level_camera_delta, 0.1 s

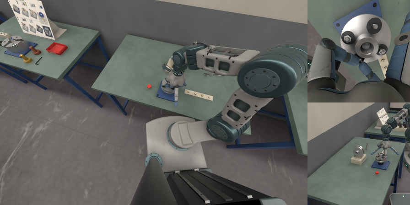R 128 585 374, 0 100 1, 100 0 5, 6, tips 0 -11 124, 124 0 138, 0 13 127, -124 0 138. Base. Camera 684, 0 91 42, 100 0 0

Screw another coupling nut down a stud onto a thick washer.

R501496500499489500504t500495507i500500500m500500500r500500500 B500500500
